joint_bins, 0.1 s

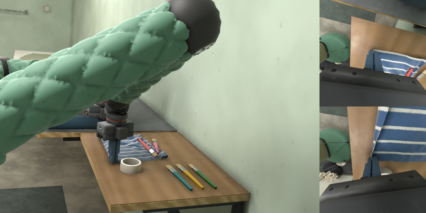R joints 122 7 -116 112 -65 59 165, 577 190 18, 0 0 -100, 97 26 0, 2. L joints 94 74 -89 126 93 -94 -43, 598 405 19, 0 0 -100, 100 -9 0, 2. Torso joints 483. Camera 215 -846 476, 43 87 -24, 90 -41 11

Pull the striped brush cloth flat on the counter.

128 128 128 128 128 128 128 9 128 128 128 129 128 129 128 14 128
